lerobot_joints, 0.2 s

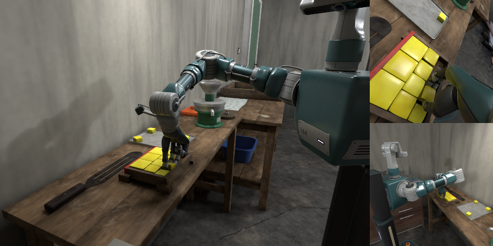R joints 106 37 -116 103 -80 91 0, 490 -141 56, 13 27 -95, -47 -83 -30, 31, tips 15 24 125, 24 69 126, 7 71 125, -10 41 61, -22 40 55. Torso joints 603. Base. Camera 479 551 418, -6 -95 -30, -100 6 0
{"j1.pos": 106.1, "j2.pos": 36.6, "j3.pos": -116.3, "j4.pos": 102.6, "j5.pos": -79.6, "j6.pos": 91.1, "j7.pos": 0.5, "grip.pos": 33, "thumb_x.pos": 15.0, "thumb_y.pos": 23.6, "thumb_z.pos": 124.7, "index_x.pos": 23.8, "index_y.pos": 69.2, "index_z.pos": 125.6, "middle_x.pos": 6.6, "middle_y.pos": 70.7, "middle_z.pos": 125.3, "ring_x.pos": -10.2, "ring_y.pos": 40.7, "ring_z.pos": 60.9, "little_x.pos": -21.6, "little_y.pos": 40.1, "little_z.pos": 55.4, "t1.pos": 603.3, "forward.pos": 0.0, "left.pos": 0.0, "turn_left.pos": 0.0}

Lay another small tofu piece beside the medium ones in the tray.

{"j1.pos": 105.7, "j2.pos": 36.7, "j3.pos": -116.2, "j4.pos": 102.7, "j5.pos": -79.9, "j6.pos": 90.4, "j7.pos": 0.5, "grip.pos": 17, "thumb_x.pos": 15.0, "thumb_y.pos": 24.6, "thumb_z.pos": 124.7, "index_x.pos": 23.7, "index_y.pos": 68.2, "index_z.pos": 125.6, "middle_x.pos": 6.5, "middle_y.pos": 69.8, "middle_z.pos": 125.6, "ring_x.pos": -10.4, "ring_y.pos": 40.9, "ring_z.pos": 60.6, "little_x.pos": -21.2, "little_y.pos": 40.1, "little_z.pos": 55.5, "t1.pos": 603.3, "forward.pos": 0.0, "left.pos": 0.0, "turn_left.pos": 0.0}
